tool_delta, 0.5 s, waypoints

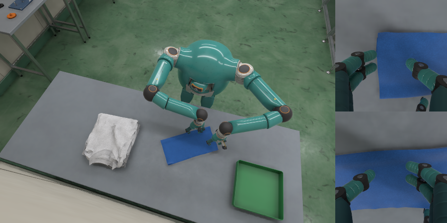R 185 1154 468, -3 100 -1, 97 3 22, 48, tips 0 -34 146, 12 31 147, -12 31 147. L 312 1160 392, -3 100 0, -97 -3 -23, 46, tips 0 32 146, 12 -30 147, -12 -31 147. Base. Camera 1218, 1 88 47, 100 -1 0

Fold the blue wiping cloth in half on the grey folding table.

R507572499500500500484t500509500i500493499m500493499 L508489501500500500486t500491498i500507499m500508498
